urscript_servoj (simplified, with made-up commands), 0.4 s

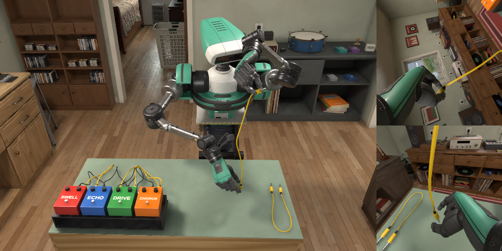R joints 82 28 -79 83 67 -47 72, 612 45 113, -9 61 -79, 99 0 -11, 22, tips 15 21 124, 15 73 126, 6 44 74, -10 40 66, -22 39 59. L joints 123 15 -67 60 58 -73 -37, 660 72 565, 76 45 -47, -51 86 0, 2, tips 15 -34 124, 16 -58 126, 7 -45 63, -10 -43 55, -22 -42 51. Torso joints 263. Base. Camera 1560 -87 992, -85 -6 -53, -5 100 -3
right: servoj([1.4301, 0.4872, -1.3829, 1.4449, 1.1625, -0.8278, 1.2632])
right: rq_move(195)
right: set_thumb([0.015, 0.021, 0.124])
right: set_index([0.015, 0.073, 0.126])
right: set_middle([0.006, 0.044, 0.074])
right: set_ring([-0.010, 0.040, 0.066])
right: set_little([-0.022, 0.039, 0.059])
left: servoj([2.1479, 0.2578, -1.1696, 1.0426, 1.0203, -1.2734, -0.6457])
left: rq_move(250)
left: set_thumb([0.015, -0.034, 0.124])
left: set_index([0.016, -0.058, 0.126])
left: set_middle([0.007, -0.045, 0.063])
left: set_ring([-0.010, -0.043, 0.055])
left: set_little([-0.022, -0.042, 0.051])
set_torso([0.263])
set_base([0.000, 0.000, 0.0000])

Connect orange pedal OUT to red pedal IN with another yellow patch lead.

right: servoj([1.4296, 0.4764, -1.3837, 1.4380, 1.1569, -0.8280, 1.2682])
right: rq_move(219)
right: set_thumb([0.015, 0.026, 0.124])
right: set_index([0.015, 0.067, 0.125])
right: set_middle([0.006, 0.044, 0.075])
right: set_little([-0.022, 0.039, 0.060])
left: rq_move(254)
left: set_thumb([0.016, -0.049, 0.119])
left: set_index([0.018, -0.043, 0.121])
left: set_middle([0.006, -0.045, 0.063])
